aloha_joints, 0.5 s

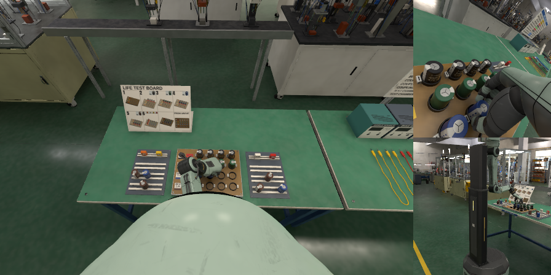R joints -12 -3 96 -35 -82 73, 512 -19 66, 0 0 -100, 51 -86 0, 30, tips 19 30 148, 32 79 150, 8 80 149, -14 52 67. Torso joints 809. Base. Head 0 55. Camera 102 0 978, 57 0 -82, 0 -100 0
[-0.212, -0.047, 1.671, -0.611, -1.424, 1.279, 0.26, 0.019, 0.030, 0.148, 0.032, 0.079, 0.150, 0.008, 0.080, 0.149, -0.014, 0.052, 0.067, 0.809, 0.000, 0.000, 0.000, 0.000, 0.960]

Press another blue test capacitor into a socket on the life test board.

[-0.211, -0.048, 1.670, -0.610, -1.421, 1.277, 0.38, 0.019, 0.025, 0.148, 0.031, 0.087, 0.150, 0.008, 0.087, 0.149, -0.014, 0.048, 0.078, 0.809, 0.000, 0.000, 0.000, 0.000, 0.960]
